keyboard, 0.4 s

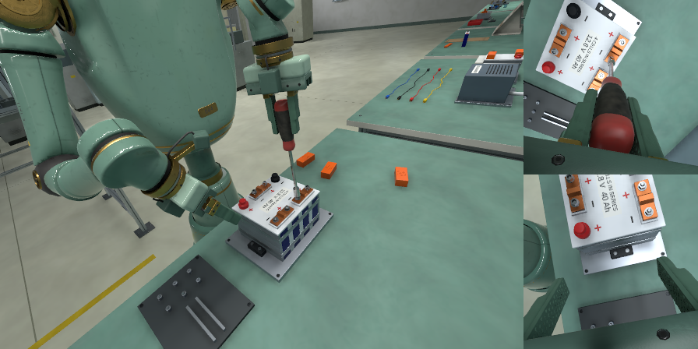R -137 304 346, 34 86 37, 73 0 -68, 94. L 18 193 435, 5 100 -6, 91 -7 -41, 29. Base. Camera 504, -9 57 82, 99 15 0

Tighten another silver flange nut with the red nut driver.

L> d2 r1 k3 q45 j2 x10
